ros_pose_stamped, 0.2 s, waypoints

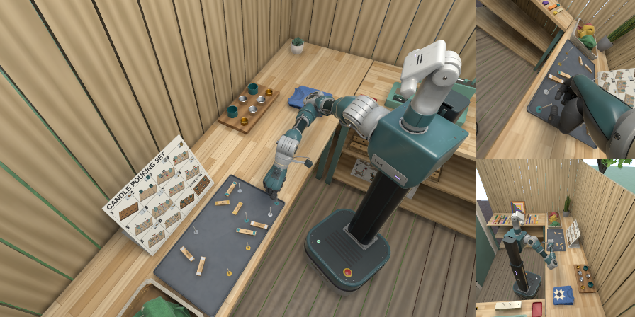R 359 -249 87, 0 1 -100, 93 38 1, 5, tips 17 33 107, 18 61 108, 6 43 74, -10 40 66, -22 39 60. Base. Camera 809 226 1187, -31 -53 -79, -82 58 -6
pose: {position: {x: 0.3587, y: -0.2490, z: 0.0869}, orientation: {x: -0.557, y: -0.831, z: -0.005, w: 0.002}}
gripper: {position: 0.0048}
thumb: {thumb_x: 0.0174, thumb_y: 0.0326, thumb_z: 0.1068}
index: {index_x: 0.0183, index_y: 0.0614, index_z: 0.1082}
middle: {middle_x: 0.0062, middle_y: 0.0433, middle_z: 0.0742}
ring: {ring_x: -0.0098, ring_y: 0.0400, ring_z: 0.0663}
little: {little_x: -0.0215, little_y: 0.0390, little_z: 0.0599}
base: {forward: 0.0000, left: 0.0000, turn_left: 0.000}

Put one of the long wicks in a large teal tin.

pose: {position: {x: 0.3585, y: -0.2482, z: 0.0660}, orientation: {x: -0.557, y: -0.831, z: -0.006, w: 0.001}}
gripper: {position: 0.0044}
thumb: {thumb_x: 0.0175, thumb_y: 0.0325, thumb_z: 0.1068}
middle: {middle_x: 0.0061, middle_y: 0.0434, middle_z: 0.0743}
ring: {ring_x: -0.0099, ring_y: 0.0400, ring_z: 0.0664}
little: {little_x: -0.0212, little_y: 0.0386, little_z: 0.0595}
base: {forward: 0.0003, left: -0.0001, turn_left: 0.000}
